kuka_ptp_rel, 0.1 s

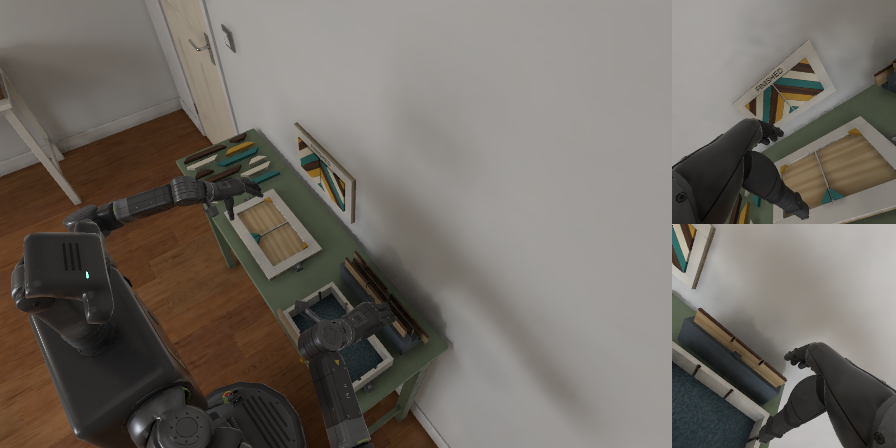R joints 57 56 -65 129 26 -79 69, 459 -191 210, 27 -1 -96, 96 1 27, 96, tips 15 -12 123, 21 106 124, 4 106 125, -13 107 122, -28 104 102. L joints 5 64 -3 123 40 -61 36, 447 369 196, 26 -1 -96, -96 0 -26, 96, tips 15 12 123, 21 -106 124, 4 -106 125, -13 -107 122, -28 -104 102. Torso joints 367. Base. Camera 128 -494 1185, 39 49 -78, 77 -64 -2

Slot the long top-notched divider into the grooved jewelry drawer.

R: PTP_REL {A1 0.08, A2 -0.10, A3 0.08, A4 0.44, A5 -0.01, A6 -0.39, A7 0.21}
L: PTP_REL {A1 -1.05, A2 0.41, A3 0.86, A4 0.24, A5 0.22, A6 0.49, A7 0.14}
SET_base({forward 13.8, left -15.1, turn_left -1.63})
